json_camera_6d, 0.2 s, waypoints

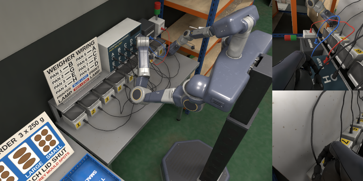R 261 -318 1929, -37 -5 93, -55 82 -18, 0, tips 18 36 106, 19 55 108, 6 44 67, -10 40 59, -21 40 54. L 1 -285 1547, -55 17 82, -62 58 -53, 0, tips 18 -36 106, 19 -55 107, 7 -44 68, -10 -40 60, -21 -40 55. Base. Camera 1236, -1 -68 -74
{"right": {"position": [0.261, -0.318, 1.929], "rotation": [0.745, 0.576, 0.336, -0.552, 0.815, -0.175], "gripper": 0.000, "thumb": [0.018, 0.036, 0.106], "index": [0.019, 0.055, 0.108], "middle": [0.006, 0.044, 0.067], "ring": [-0.010, 0.040, 0.059], "little": [-0.021, 0.040, 0.054]}, "left": {"position": [0.001, -0.285, 1.547], "rotation": [0.561, 0.799, 0.217, -0.617, 0.578, -0.533], "gripper": 0.000, "thumb": [0.018, -0.036, 0.106], "index": [0.019, -0.055, 0.107], "middle": [0.007, -0.044, 0.068], "ring": [-0.010, -0.040, 0.060], "little": [-0.021, -0.040, 0.055]}, "base": [0.000, 0.000, 0.000]}

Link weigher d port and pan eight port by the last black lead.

{"right": {"position": [0.253, -0.323, 1.933], "rotation": [0.744, 0.577, 0.337, -0.553, 0.815, -0.173], "gripper": 0.000, "thumb": [0.018, 0.038, 0.105], "index": [0.019, 0.052, 0.106], "middle": [0.006, 0.044, 0.067], "ring": [-0.010, 0.041, 0.059], "little": [-0.021, 0.041, 0.053]}, "left": {"position": [-0.008, -0.289, 1.551], "rotation": [0.561, 0.798, 0.219, -0.616, 0.579, -0.534], "gripper": 0.000, "thumb": [0.018, -0.040, 0.104], "index": [0.020, -0.051, 0.106], "middle": [0.007, -0.044, 0.065], "ring": [-0.010, -0.041, 0.057], "little": [-0.021, -0.040, 0.053]}, "base": [0.000, 0.000, 0.000]}
